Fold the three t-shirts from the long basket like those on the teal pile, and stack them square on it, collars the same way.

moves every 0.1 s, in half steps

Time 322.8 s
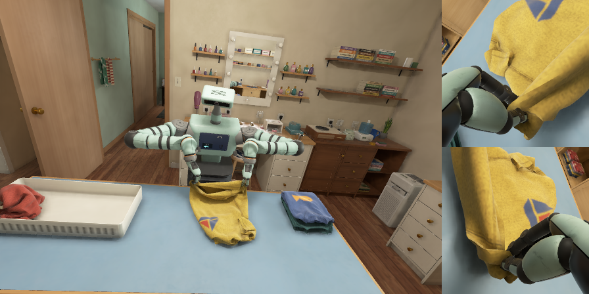C524 R480649471485598515562521425000t514537603i518547606m504541603e399607489 L551650473499598522502478598000t513460603i519453607m502457604e619603508

hold
hold
L499496502
hold
hold
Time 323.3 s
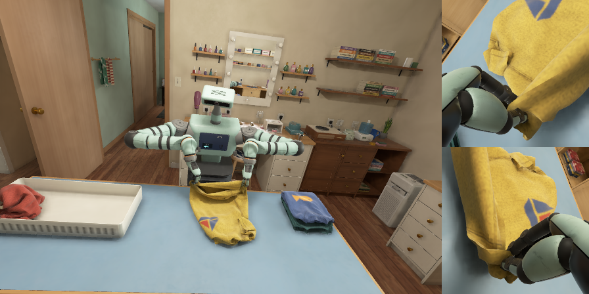C524 R480649471485598515562522425000t514537603i518547606m504541603e399607489 L551650473499598522502478598000t513460603i519454607m502456605e619603508

L500496500
hold
hold
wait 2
R499516508502500501500 L498514510503500499500
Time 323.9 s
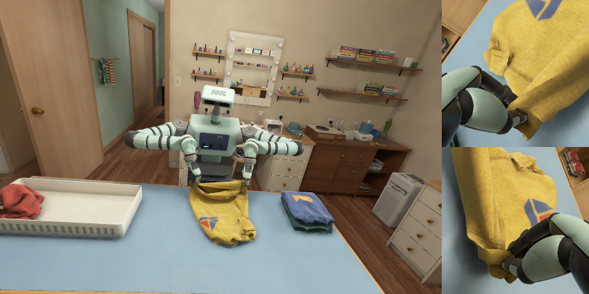C524 R480648471485598515562521425000t514537603i518547606m504541603e399607489 L551650472499598522502478598000t513460603i519454607m502456605e619603508

R498532516 L498532516504500500500
R499536519501500503500 L498536516504500500500
R499536519503500503500 L500536517504500500500
R499536519 L499536519504500501500
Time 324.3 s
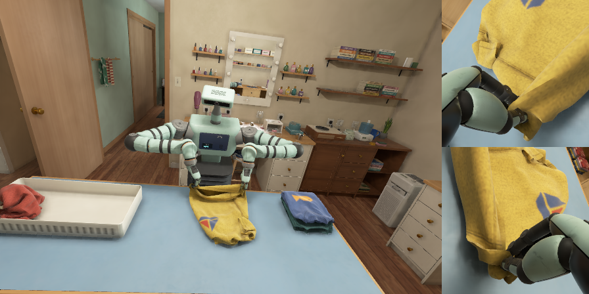C524 R480657474483597517562524425000t514538603i518547606m504541603e399611489 L551658476500597526502474597000t513460603i519454607m502456605e619607508

R499536519502500501500 L499534519504500501500e501532503
R499536519504500501500 L499534519504500500500
R500534517503500503500 L500534517504500500500
R500520511 L498520510
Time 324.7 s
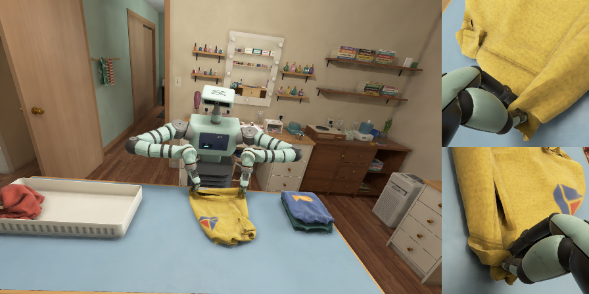C524 R480665478482596519561526425000t514538603i518547606m504541603e399616490 L551666480499596529502471596000t513460603i519454607m502456605e620613509

hold
hold
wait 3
R499498502t504531480i498475486m500492495 Lt505470480i496529484m502510494
Rt501516491i499486493m500500498 Lt503485491i497516492m501503497
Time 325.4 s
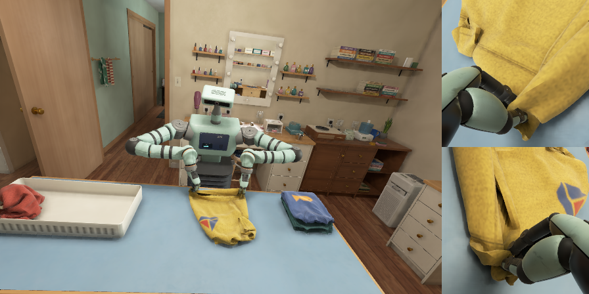C524 R480666478482596519561527425000t514538603i518547606m504541603e399617490 L551667480499596529502471596000t513460603i519454607m503456605e620614509

Rt499496500i500499499m499508501 Lt500505500i498500498m500495500
Rt498489502i499504500m499510502 Lt499513501i498493499m500492500
Rt498488502i499505500m499509502 Lt499515502i496493499m500493501
Rt499490501i499505500 Li498494500
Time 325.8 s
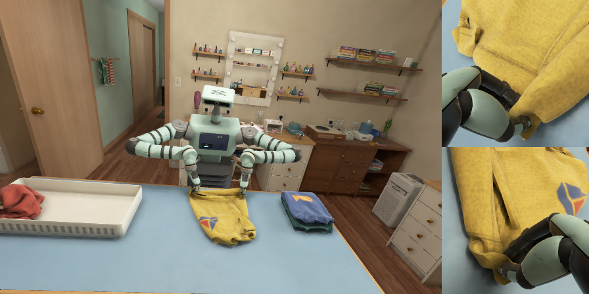C524 R480666478482596519561527425009t513529604i518550605m503551605e399617490 L551667480499596529502471596009t513470604i518449605m504449605e620614509

Rt500496500i500502500m500502500 Lt500504501i499498500
Rt500499500
Rt500496500i500505500m500505500 Lt500504500i500495500m500495500
Rt500495500i500506500m500506500 Lt500505500i500494500m500494500
